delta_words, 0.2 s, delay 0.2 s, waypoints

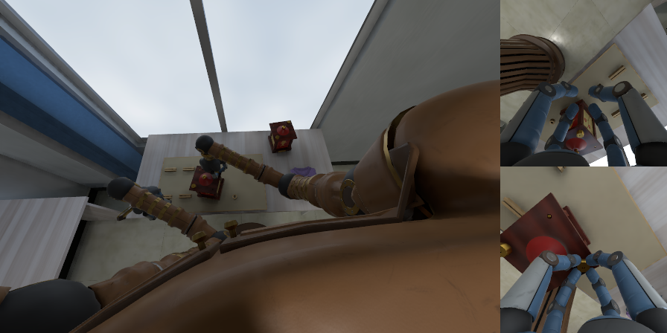R -199 906 411, 0 100 0, 100 0 7, 21, tips 0 -21 178, 20 -1 178, 0 20 178, -21 0 178. L -457 852 189, 0 100 0, -100 0 -6, 36, tips 0 27 178, 28 0 179, 0 -28 179, -27 0 179. Camera 1849, 0 90 44, 100 0 0

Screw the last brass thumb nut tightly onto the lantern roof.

R left 1 up 1 near 1 cw 13 close 14t500507497i489502494m499489494r511500494 L right 0 close 1t500500500i500500500m500501500r500500500
